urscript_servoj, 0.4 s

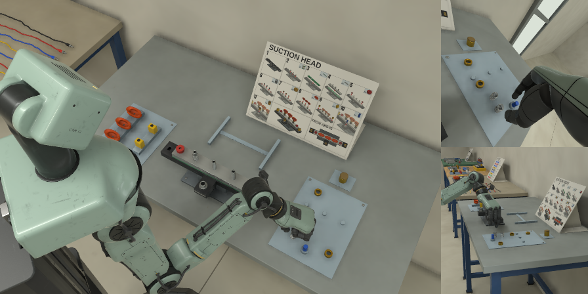R joints -4 -1 122 -22 -89 32, 534 -32 85, 0 0 -100, 83 -56 0, 18, tips 20 30 149, 20 82 150, 8 53 89, -13 48 80. Torso joints 730. Base. Camera 104 -464 1326, 24 54 -81, 89 -45 -4
servoj([-0.0611, -0.0259, 2.1209, -0.3771, -1.5587, 0.5570])
rq_move(215)
set_thumb([0.020, 0.030, 0.149])
set_index([0.020, 0.082, 0.150])
set_middle([0.008, 0.053, 0.089])
set_ring([-0.013, 0.048, 0.080])
set_torso([0.730])
set_base([0.000, 0.000, 0.0000])

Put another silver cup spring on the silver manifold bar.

servoj([-0.0803, -0.0361, 2.0561, -0.3884, -1.4951, 0.5997])
set_middle([0.008, 0.052, 0.089])
set_base([0.000, 0.000, 0.0001])
